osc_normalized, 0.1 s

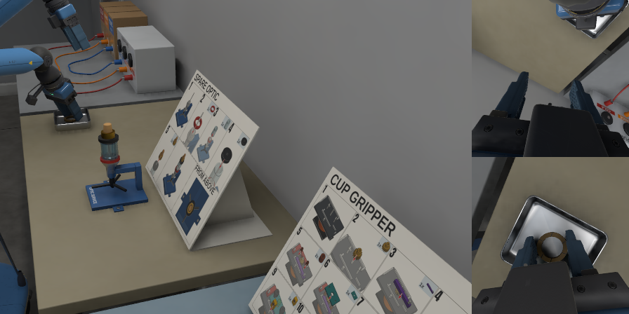R 454 145 31, 31 30 -90, 69 -72 0, 45. L 502 140 254, 41 -7 -91, -36 90 -24, 64. Base. Camera 602 -1660 702, 19 88 -42, 98 -20 2

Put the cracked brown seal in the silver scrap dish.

[0.001, 0.000, -0.004, 0.000, 0.000, 0.000, -0.20, 0.000, 0.000, 0.000, 0.000, 0.000, 0.000, -0.36, 0.000, 0.000, 0.000]
